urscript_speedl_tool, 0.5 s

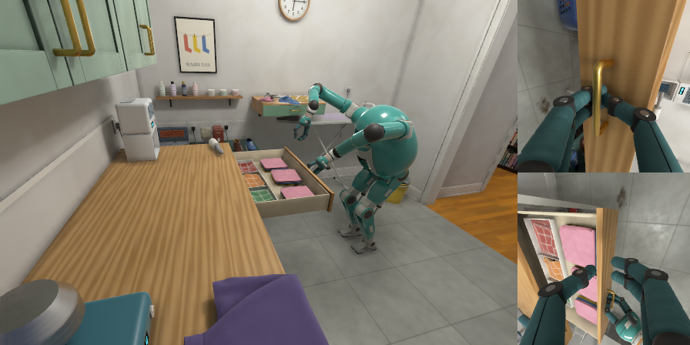R 287 491 1556, -38 90 -21, 85 43 30, 20, tips 0 -19 146, 12 18 147, -12 18 146. L 317 639 1301, -82 53 -22, -52 -85 -13, 0, tips 0 1 143, 12 -4 146, -12 -5 146. Base. Camera 1433, 1 44 90, 100 -3 0

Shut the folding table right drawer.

speedl(in_tool([0.000, 0.000, 0.000, 0.00, 0.00, 0.00]), a=5) # right
rq_move(213) # right
set_thumb([0.000, 0.000, 0.000]) # right
set_index([0.000, 0.000, 0.000]) # right
set_middle([0.000, 0.000, 0.000]) # right
speedl(in_tool([0.000, 0.000, 0.000, 0.00, 0.00, 0.00]), a=5) # left
rq_move(255) # left
set_thumb([0.000, 0.000, 0.000]) # left
set_index([0.000, 0.000, 0.000]) # left
set_middle([0.000, 0.000, 0.000]) # left
set_base([0.017, 0.000, 0.000])
